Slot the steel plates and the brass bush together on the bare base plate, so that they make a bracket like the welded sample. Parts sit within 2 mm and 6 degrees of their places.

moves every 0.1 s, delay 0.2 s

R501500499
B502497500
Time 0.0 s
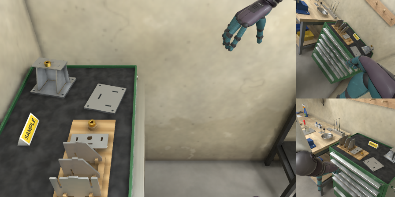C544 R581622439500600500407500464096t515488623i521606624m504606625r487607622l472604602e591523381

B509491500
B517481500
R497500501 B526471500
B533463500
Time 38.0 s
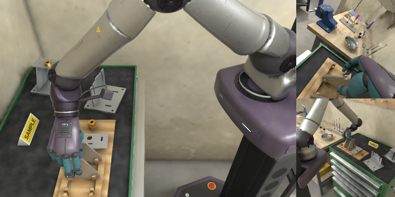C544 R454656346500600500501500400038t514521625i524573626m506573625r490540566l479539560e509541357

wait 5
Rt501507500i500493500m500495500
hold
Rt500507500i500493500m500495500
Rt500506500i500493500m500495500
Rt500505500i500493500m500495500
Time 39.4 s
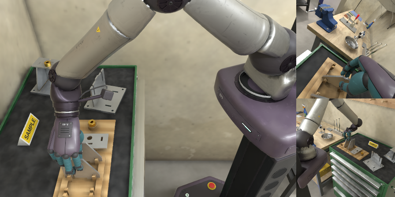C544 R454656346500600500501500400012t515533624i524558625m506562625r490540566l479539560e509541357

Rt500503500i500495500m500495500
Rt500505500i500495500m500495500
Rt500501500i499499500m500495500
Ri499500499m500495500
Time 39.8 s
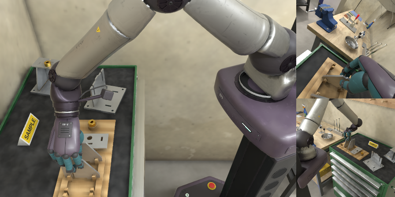C544 R454656346500600500501500400004t515536625i524554626m506557625r490540566l479539560e509541357

Rt500509497i498492497m500497498
Rt503526489i497488495m499491494r500500497l500500498
Rt505540480i495483492m499486491
Rt506542477i495482491m499486491r500500497l501500497
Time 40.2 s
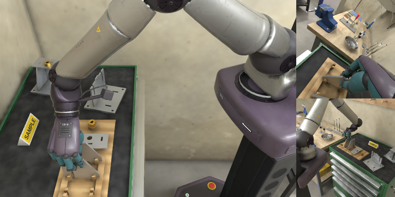C544 R454656346500600500501500400000t515536625i524550626m506552624r490540566l479539559e509541357

Ri494481491r500500497l501501497
R501499501m501485491r500500497
R501498501i493479490r500500497l500500498
R501495502t505539478i493478489r500500497l500500498
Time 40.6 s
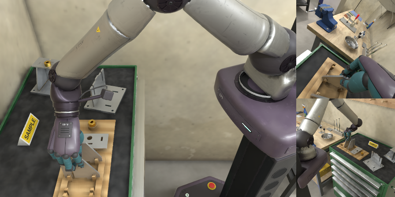C544 R454657346500600500501500400000t515538624i524552626m505552624r490540562l479540556e509541357

R501491502
R501486502r500501497l500501498
R502482501
R502478500
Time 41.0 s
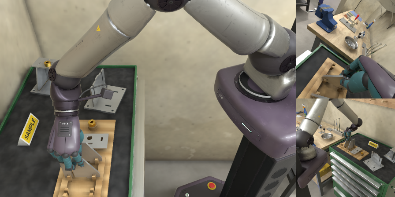C544 R454655346500600500501500400000t515538624i525551626m504552624r490540558l479540553e509540357

R501472500r500501499l500501498
R500465501
R500459502
R500455501r499501499
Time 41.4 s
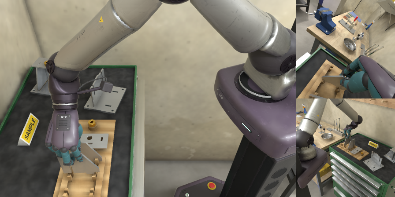C544 R454649346500600500501500400000t515538624i525551626m504552624r490541557l478541552e512538357

R501454500
R501456500
R501462500
R501470499
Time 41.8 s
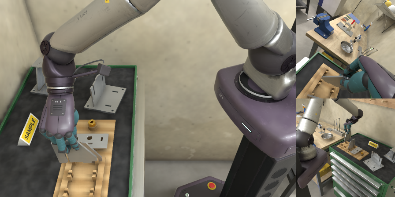C544 R454636346500600500501500400000t515538624i525551626m504552624r490542556l478541551e517531358

R501479500
hold
hold
hold
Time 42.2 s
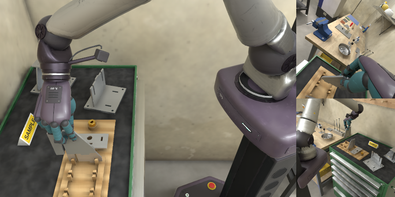C544 R454627346500600500501500400000t515538624i525551626m504552624r490542556l478541551e522527358

hold
R501498509500501500500t505540477m500485491r500501500
R502498519500502500500
R503498533500504500500
R504498543500505500500
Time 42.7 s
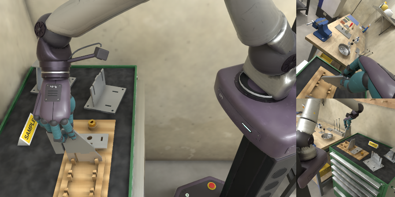C544 R454626346500600500501500400000t515538624i525551626m506553624r490543556l478541551e522526359

R504498549500505500500
R504499551500505500500
R504499551500505500500
R503499550500505500500
